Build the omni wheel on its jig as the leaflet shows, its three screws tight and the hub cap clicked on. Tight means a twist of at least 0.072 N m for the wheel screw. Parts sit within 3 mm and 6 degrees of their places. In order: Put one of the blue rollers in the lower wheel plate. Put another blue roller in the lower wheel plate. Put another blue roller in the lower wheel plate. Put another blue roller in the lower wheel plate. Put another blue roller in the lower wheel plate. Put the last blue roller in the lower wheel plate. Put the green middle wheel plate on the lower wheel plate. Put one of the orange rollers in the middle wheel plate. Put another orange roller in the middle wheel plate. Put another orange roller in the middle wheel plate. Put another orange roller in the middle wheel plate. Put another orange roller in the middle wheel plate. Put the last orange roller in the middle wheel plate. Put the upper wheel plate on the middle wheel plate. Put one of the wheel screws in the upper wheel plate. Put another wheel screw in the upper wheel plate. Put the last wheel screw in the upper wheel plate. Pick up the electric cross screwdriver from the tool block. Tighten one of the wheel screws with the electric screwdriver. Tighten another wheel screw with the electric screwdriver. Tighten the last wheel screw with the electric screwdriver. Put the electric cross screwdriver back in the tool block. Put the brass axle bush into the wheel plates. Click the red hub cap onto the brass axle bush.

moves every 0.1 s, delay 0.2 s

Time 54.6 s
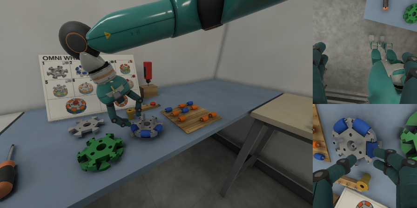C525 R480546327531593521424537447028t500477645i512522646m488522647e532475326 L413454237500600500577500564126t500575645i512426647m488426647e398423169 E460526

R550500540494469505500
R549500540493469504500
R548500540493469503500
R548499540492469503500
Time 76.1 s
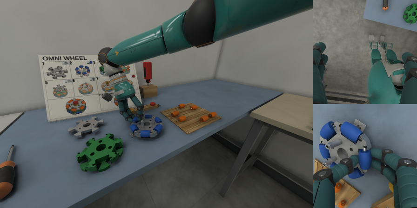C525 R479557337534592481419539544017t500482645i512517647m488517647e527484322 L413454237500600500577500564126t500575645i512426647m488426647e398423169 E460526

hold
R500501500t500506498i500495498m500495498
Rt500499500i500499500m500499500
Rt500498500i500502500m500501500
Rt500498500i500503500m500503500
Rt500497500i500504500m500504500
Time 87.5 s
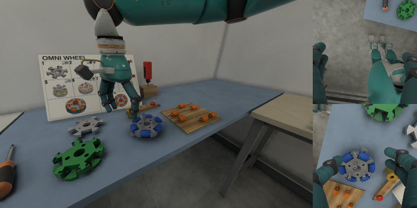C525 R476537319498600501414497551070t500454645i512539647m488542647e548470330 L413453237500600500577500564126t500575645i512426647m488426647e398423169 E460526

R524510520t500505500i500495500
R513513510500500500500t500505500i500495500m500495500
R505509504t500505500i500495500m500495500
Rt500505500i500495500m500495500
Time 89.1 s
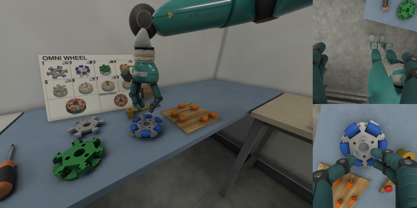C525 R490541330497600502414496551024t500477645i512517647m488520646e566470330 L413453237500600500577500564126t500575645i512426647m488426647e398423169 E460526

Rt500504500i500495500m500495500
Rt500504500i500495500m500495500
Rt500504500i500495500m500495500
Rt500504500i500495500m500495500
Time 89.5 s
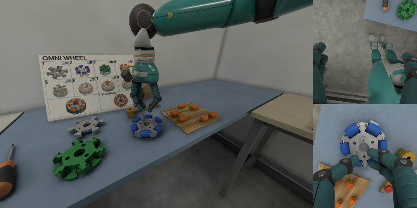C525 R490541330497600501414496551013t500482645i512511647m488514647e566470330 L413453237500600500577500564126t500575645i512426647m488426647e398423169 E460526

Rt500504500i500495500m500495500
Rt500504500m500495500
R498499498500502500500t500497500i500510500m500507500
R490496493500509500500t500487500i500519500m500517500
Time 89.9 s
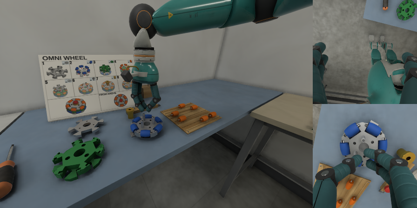C525 R490541330497600501414496551003t500487645i512506647m488508647e566470330 L413453237500600500577500564126t500575645i512426647m488426647e398423169 E460526

R481493487500517500500t500479500i500525500m500524500
R470495480500526499500t500475500i500528500m500527500
R462498474499533499500t500473500i500528500m500528500
R458500471499537499500t500473500i500529500m500528500
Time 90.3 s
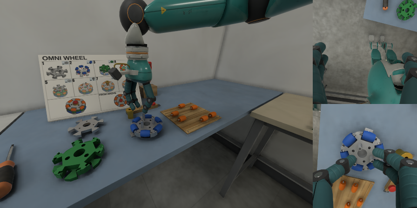C525 R484539326497600502425497566036t500472646i512525647m488526647e561470330 L413453237500600500577500564126t500575645i512426647m488426647e398423169 E460526

R459500471499538499500t500473500i500528500m500528500e453504493
R459500471499538500500t500476500i500527499m500527499
R459500471500538500500
R461501472499537500500t500493500
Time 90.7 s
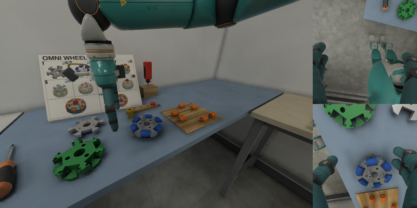C525 R466539314500600501471499596105t500438646i512561648m488561648e542473328 L413453237500600500577500564126t500575645i512426647m488426647e398423169 E460526

R464501475499533500500t500496500
R473503481500525501500t500497499
R483504487500516501500
R492503494500508501500
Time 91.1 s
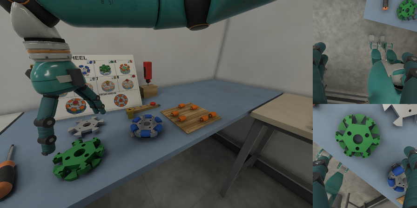C525 R450539302501600500523500597126t500426646i512574646m488574646e523475322 L413454237500600500577500564126t500575645i512426647m488426647e398423169 E460526

hold
R500500500500500500500
hold
R500503500
R501512501
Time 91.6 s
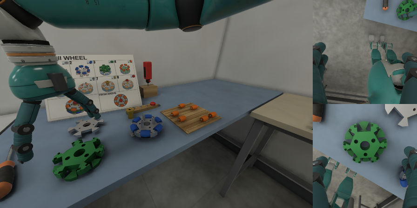C525 R447540300500600500533500594126t500425645i512574647m488574646e518476320 L413454237500600500577500564126t500575645i512426647m488426647e398423169 E460526

R501522500
R500526500
R500527500
R500525500
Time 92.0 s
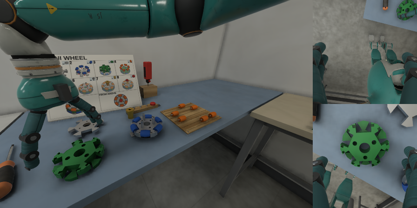C525 R447547300500600500533500594126t500425645i512574646m488574646e518479319 L413454237500600500577500564126t500575645i512426647m488426647e398423169 E460526

R500524500
R500521500
R501517499
R501509499
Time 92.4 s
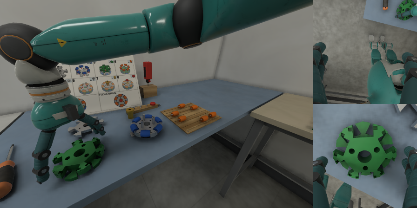C525 R447557300500600500533500594126t500425645i512574646m488574646e518485318 L413454237500600500577500564126t500575645i512426647m488426647e398423169 E460526

R500503500
hold
hold
hold
hold
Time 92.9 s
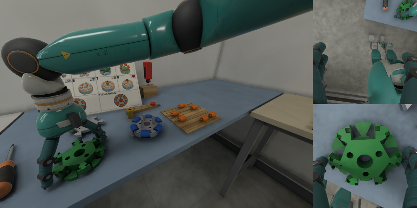C525 R447561300500600500533500594126t500425645i512574647m488574646e518487317 L413454237500600500577500564126t500575645i512426647m488426647e398423169 E460526

R500499500
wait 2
Rt500501500i500499500m500499500
Rt500506500i500495500m500494500
Ri500495500
Rt500505500i500495500m500495500
Rt500504500i500496500m500495500
Ri500495500m500495500
Rt500498500i500496500m500495500
Ri500499500m500501500
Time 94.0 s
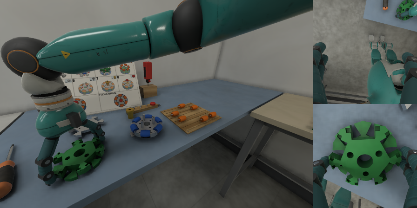C525 R447561300500600500533500594116t500432645i512566647m488565647e518487317 L413454237500600500577500564126t500575645i512426647m488426647e398423169 E460526

Rt500507502i500497501m500496501
Rt500515503i500491502m500490502
Rt500521503i500486502m500484502
Ri500485502
Ri500485502m500484502
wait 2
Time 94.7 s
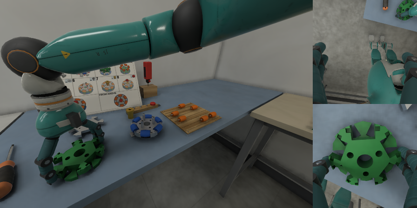C525 R447561300500600500533500594112t500434646i512563647m488563647e518487317 L413454237500600500577500564126t500575645i512426647m488426647e398423169 E460526

R500496500
R500490501
R500483501
R501478500500499500500
R505468503500498500500
R511460508500498500500
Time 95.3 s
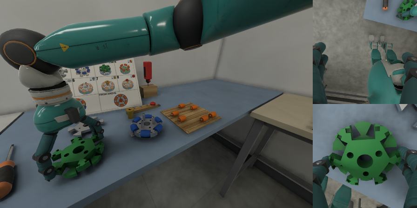C525 R447557300500600500533500594112t500434646i512563647m488563647e518485318 L413453237500600500577500564126t500575645i512426647m488426647e398423169 E460526

R524464518500495500500
R537477526499492499500
R544489532499491499500
R546496533500491500500
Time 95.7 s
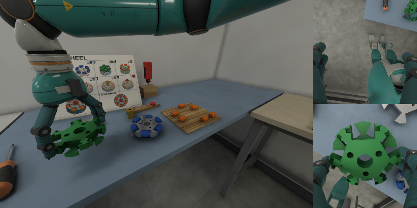C525 R453542304500600500528500596112t500434646i512563647m488563647e525477323 L413454237500600500577500564126t500575645i512426647m488426647e398423169 E460526

R547499533500490500500
R546499533500490499500
R543501531500491499500
R539503527500492499500
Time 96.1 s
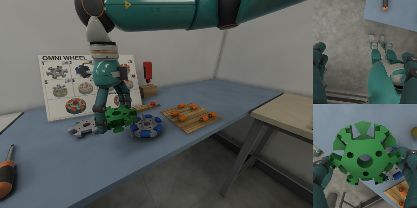C525 R473539318500600500514500599112t500434646i512563647m488563647e546473329 L413454237500600500577500564126t500575645i512426647m488426647e398423169 E460526

R527508519500495499500
R515511511500497500500
R506508505
hold
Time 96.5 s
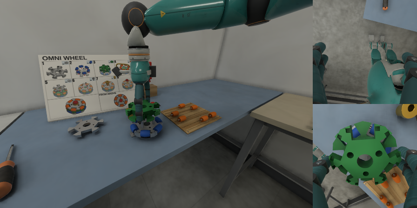C525 R489541329501600500503500600112t500434646i512563647m488563647e562472330 L413453237500600500577500564126t500575645i512426647m488426647e398423169 E460526

hold
hold
R500503500
R500506500
R500507499
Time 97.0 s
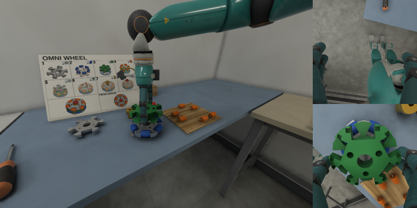C525 R491543331500600500502500600112t500434646i512563647m488563647e564472330 L413454237500600500577500564126t500575645i512426647m488426647e398423169 E460526

R499505500
R499503502
R499502502
R498501500
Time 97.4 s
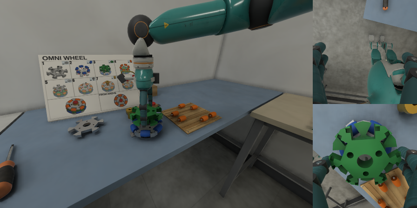C525 R491546331501600500502500600112t500434646i512563647m488563647e564474330 L413454237500600500577500564126t500575645i512426647m488426647e398423169 E460526

R498500498
R499501497
R501501497
R503500497
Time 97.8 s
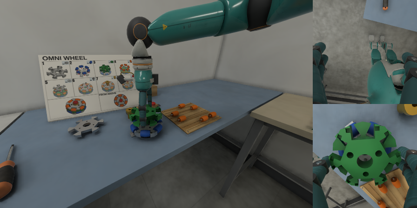C525 R490546331501600500502500600112t500434646i512563647m488563647e563474330 L413454237500600500577500564126t500575645i512426647m488426647e398423169 E460526

R504500498
R503501501
R503501502
R502501503
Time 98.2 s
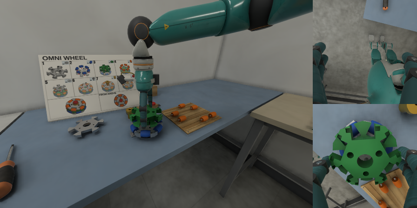C525 R491546330500600500501500600112t500434646i512563647m488563647e564474330 L413454237500600500577500564126t500575645i512426647m488426647e398423169 E460526

R500501504
R498501503
R497501502
R497501500
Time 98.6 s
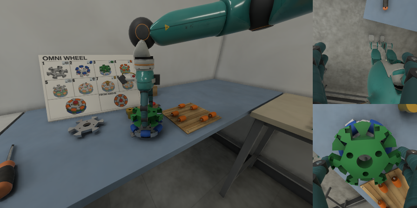C525 R491546331500600500501500600112t500433646i512563647m488563647e564474330 L413454237500600500577500564126t500575645i512426647m488426647e398423169 E460526

R497502498
R499502497
R500502496
R501502498
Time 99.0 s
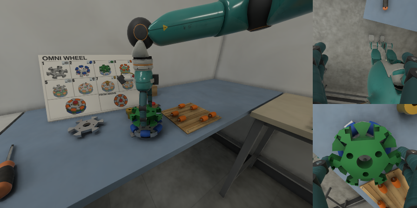C525 R490547331501600500502500600112t500434646i512563647m488563647e563474330 L413454237500600500577500564126t500575645i512426647m488426647e398423169 E460526

R502503500
hold
hold
hold
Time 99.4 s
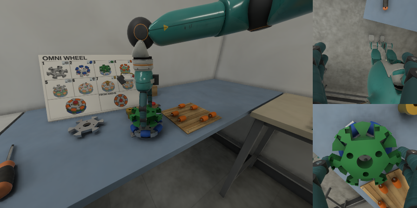C525 R490547331500600500502500600112t500434646i512563647m488563647e564474330 L413454237500600500577500564126t500575645i512426647m488426647e398423169 E460526

R501498501
R501495501500501500500
R500497501500501500500
R500500500
R499503501
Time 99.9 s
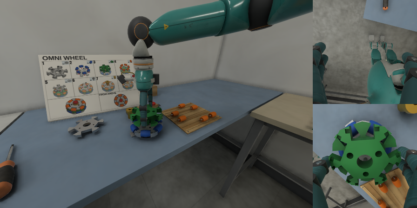C525 R491546331500600500502500600112t500434646i512563647m488563647e564474330 L413454237500600500577500564126t500575645i512426647m488426647e398423169 E460526

R497503503
R497501501
R498501498
R499501496
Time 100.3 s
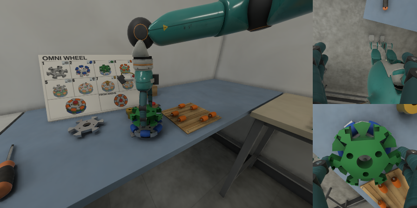C525 R490546331501600500503500600112t500434646i512562647m488563647e563474330 L413453237500600500577500564126t500575645i512426647m488426647e398423169 E460526

R501501496
R503501496
R504501498
R505502501
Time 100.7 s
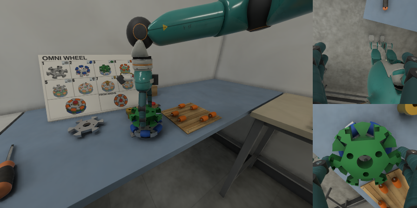C525 R490546330501600500502500600112t500434646i512563647m488563647e563474330 L413454237500600500577500564126t500575645i512426647m488426647e398423169 E460526

R505502502
R502502503
R500502504
R498502504
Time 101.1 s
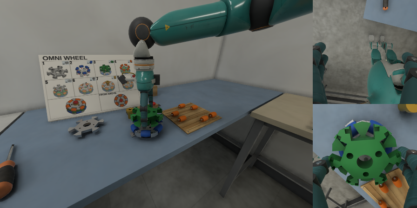C525 R491547331500600500502500600112t500434646i512563647m488563647e564474330 L413454237500600500577500564126t500575645i512426647m488426647e398423169 E460526

R497502503
R497502500
R497502498
R498502496
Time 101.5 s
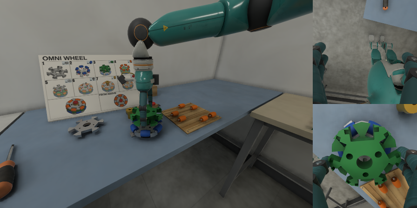C525 R490547331501600500503500600112t500433646i512562647m488562647e563475330 L413454237500600500577500564126t500575645i512426647m488426647e398423169 E460526

R500502496
R501500498
R502501500
R502500501
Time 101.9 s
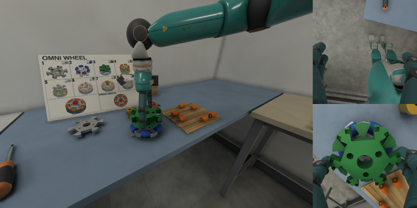C525 R490547330501600500503500600112t500434646i512563647m488563647e563475330 L413453237500600500577500564126t500575645i512426647m488426647e398423169 E460526

R501500501
hold
hold
R500503500
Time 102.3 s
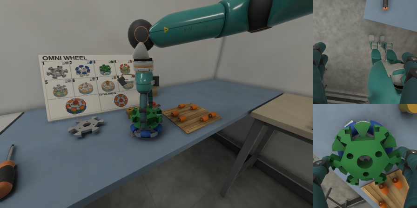C525 R491548331501600500502500600112t500434646i512563647m488563647e564475330 L413453237500600500577500564126t500575645i512426647m488426647e398423169 E460526

R500507500500500499500
R500509501
R500510501
R500509500500500499500
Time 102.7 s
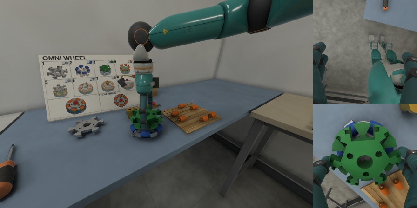C525 R490549331501600500503500600112t500434646i512563647m488563647e563476330 L413453237500600500577500564126t500575645i512426647m488426647e398423169 E460526

R500508500
R500505500
hold
Rt500519502m500485502
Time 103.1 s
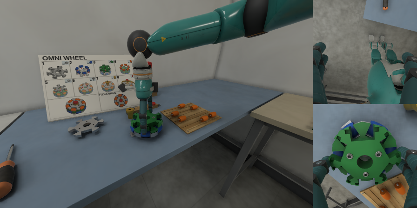C525 R490553331502600500503500600112t500434646i512563647m488563647e562478330 L413453237500600500577500564126t500575645i512426647m488426647e398423169 E460526

Ri500488501m500486501
hold
Rt500515501i500489501m500488501
Rt500507501i500495501m500495501
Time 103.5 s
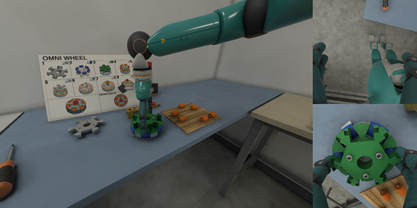C525 R490554331502600500503500600107t500437646i512560647m488561647e562478330 L413454237500600500577500564126t500575645i512426647m488426647e398423169 E460526

Rt500500501i500500501m500500501
Rt500499501i500501501m500501501
Rt500499501i500502501m500501501
R501501500500500500500t500498500i500502500m500502500
Rt500494501i500509500m500509500
Rt500492499i500511499m500510499
Ri500507499m500506500
Rt500498499
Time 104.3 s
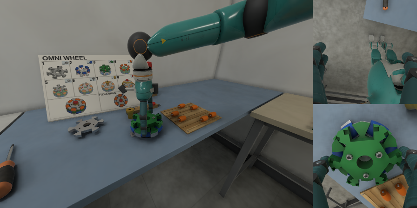C525 R491554331502600500503500600120t500430646i512567648m488568647e562478330 L413454237500600500577500564126t500575645i512426647m488426647e398423169 E460526

R500499500e499496500
R500492500
R499482500
R499474500
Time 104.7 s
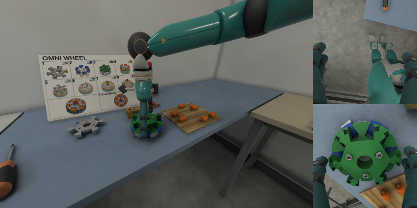C525 R491554331502600500503500600126t500425645i512574647m488574647e562478330 L413454237500600500577500564126t500575645i512426647m488426647e398423169 E460526

R500469500
R500473500
R500480500
R500489500
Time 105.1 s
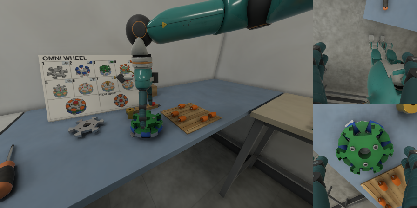C525 R491543331502600500503500600126t500425645i512574647m488574647e563472330 L413454237500600500577500564126t500575645i512426647m488426647e398423169 E460526

hold
hold
R500500501
R501500501t500503500i500497500m500498500
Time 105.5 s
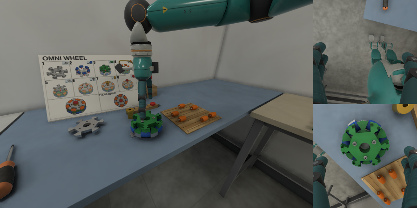C525 R490538331502600500503500600126t500425645i512574647m488574647e563470330 L413454237500600500577500564126t500575645i512426647m488426647e398423169 E460526

R509498506500496500500t500511500i500489500m500489500
R519496514500490500500t500512500i500489500m500489500
R531496524500484501500t500510500i500490499m500491499
R541499531500479501500t500508500i500490500m500491499
R545502534499476501500t500506500i500489500m500490500
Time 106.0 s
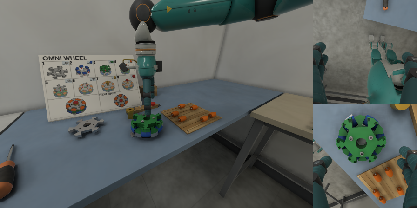C525 R495537334502600500496500600113t500434646i512564647m488564648e567469329 L413454237500600500577500564126t500575645i512426647m488426647e398423169 E460526

R545504535499475501500t500506500i500488500m500489500
R537514529500480501500t500506500i500489500m500489500
R527527520500485500500t500507500i500489500m500489500
R515530511500491500500t500507500i500488500m500489500
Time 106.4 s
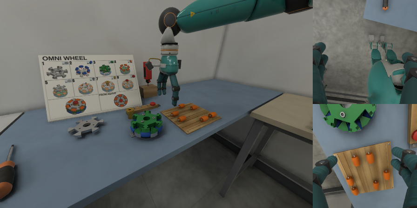C525 R513537348500600500462501592092t500443646i512552647m488553647e583466326 L413454237500600500577500564126t500575645i512426647m488426647e398423169 E460526

R506525504t500508500i500488500m500489500e499506501
R501515501t500508500i500488500m500488500
R500506500t500509500i500488500m500488500
Rt500509500i500488500m500488500
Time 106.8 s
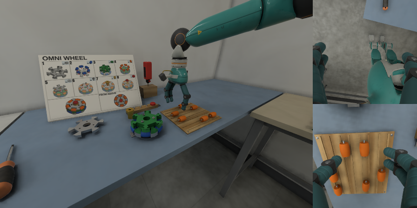C525 R521549354500600499449501586070t500451646i512538647m488540647e586469325 L413454237500600500577500564126t500575645i512426647m488426647e398423169 E460526

Rt500511500i500494500m500494500
Rt500512500i500495500m500494500
Rt500513500m500496500
Rt500502499i500497499m500497499
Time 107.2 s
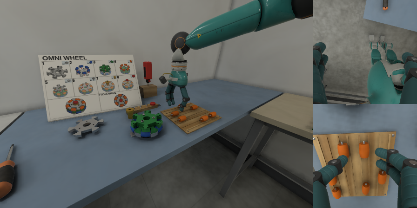C525 R521550354500600500449500586046t500463646i512525647m488526647e586469325 L413453237500600500577500564126t500575645i512426647m488426647e398423169 E460526

Rt500506498i500494498m500493498
R500506500t500504499i500498499m500498499
R500516499t500511498i500495499m500494499
R501521499t500514496i500492498m500492498
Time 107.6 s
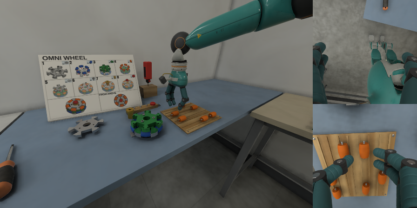C525 R521550354500600500449500586032t500472645i512521646m488522646e586469325 L413453237500600500577500564126t500575645i512426647m488426647e398423169 E460526

R501520500t500500501i500501500m500501500
R500514500i500506501m500505501
R500508500i500507502m500507502
R500503500t500497501
